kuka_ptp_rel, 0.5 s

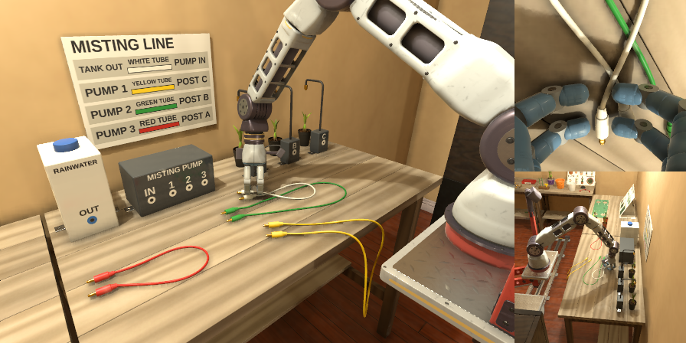R joints -10 49 95 17 45 -145, 840 145 4, -17 18 -97, -77 59 24, 19, tips 18 -17 131, 18 18 130, -18 18 130, -18 -18 130. Torso joints 380. Base. Camera 205 622 443, 72 -56 -42, -62 -78 -2

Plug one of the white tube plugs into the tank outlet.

PTP_REL {A1 -0.84, A2 -1.06, A3 1.91, A4 -3.82, A5 -5.00, A6 3.29}
GRIP(15.6)
SET_thumb({thumb_x 0.0, thumb_y -0.4, thumb_z -0.1})
SET_index({index_x 0.0, index_y -1.0, index_z 0.7})
SET_middle({middle_x 0.0, middle_y -1.0, middle_z 0.7})
SET_ring({ring_x 0.0, ring_y 0.8, ring_z 0.4})
